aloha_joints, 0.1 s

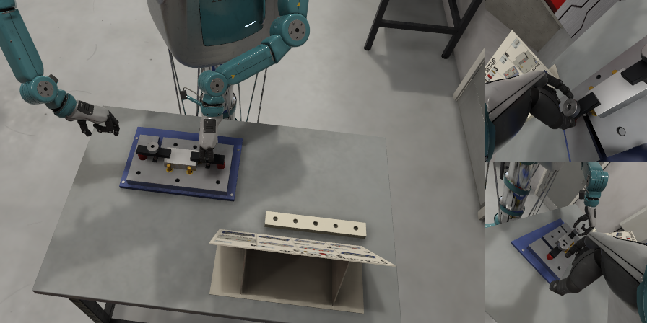R joints 38 103 -87 105 149 -38 -113, 211 -458 182, 0 0 -100, 40 92 0, 41, tips 15 8 124, 15 85 125, 6 43 74. L joints 43 -15 -88 66 8 -66 65, 357 -196 105, 0 0 -100, -90 44 0, 23, tips 4 -19 124, 26 -67 125, 6 -45 77. Torso joints 518. Base. Camera 1033 -456 1180, -47 27 -84, 44 90 4
[0.743, -0.263, -1.533, 1.154, 0.134, -1.152, 1.138, 0.24, 0.004, -0.019, 0.124, 0.026, -0.067, 0.125, 0.006, -0.045, 0.077, 0.657, 1.796, -1.515, 1.829, 2.605, -0.666, -1.966, 0.43, 0.015, 0.008, 0.124, 0.015, 0.085, 0.125, 0.006, 0.043, 0.074, 0.518, 0.000, 0.000, 0.000]

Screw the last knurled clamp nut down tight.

[0.743, -0.262, -1.533, 1.154, 0.134, -1.152, 1.138, 0.28, 0.015, -0.016, 0.124, 0.015, -0.069, 0.125, 0.006, -0.045, 0.077, 0.656, 1.796, -1.515, 1.829, 2.605, -0.666, -1.966, 0.43, 0.015, 0.009, 0.124, 0.015, 0.085, 0.125, 0.006, 0.044, 0.074, 0.518, 0.000, 0.000, 0.000]
